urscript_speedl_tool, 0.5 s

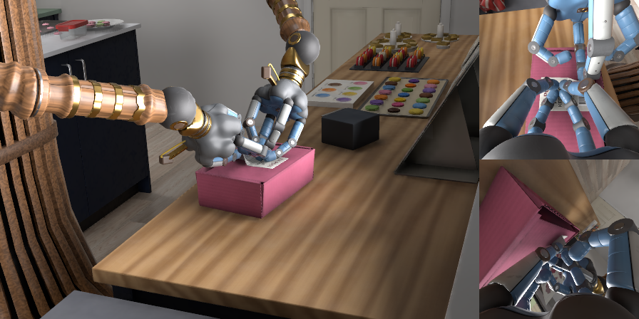R -33 504 1452, 37 57 73, 32 -82 48, 3, tips 0 -3 180, 34 0 132, 0 20 176, -34 0 133. L 28 510 1454, -38 70 -60, -87 -50 -4, 7, tips 0 14 179, 14 0 179, 0 -13 178, -14 0 178. Base. Camera 1411, -2 34 94, 100 5 0

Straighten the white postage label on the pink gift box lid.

speedl(in_tool([0.000, 0.000, 0.000, 0.00, 0.00, 0.00]), a=5) # right
rq_move(242) # right
set_thumb([0.000, 0.000, 0.000]) # right
set_index([0.000, 0.000, 0.000]) # right
set_middle([0.000, 0.020, 0.002]) # right
set_ring([0.000, 0.000, 0.000]) # right
speedl(in_tool([0.000, 0.000, 0.000, 0.00, 0.00, 0.00]), a=5) # left
rq_move(235) # left
set_thumb([0.000, 0.000, 0.000]) # left
set_index([0.000, 0.000, 0.000]) # left
set_middle([0.000, -0.003, 0.002]) # left
set_ring([0.000, 0.000, 0.000]) # left
set_base([0.000, 0.000, 0.000])
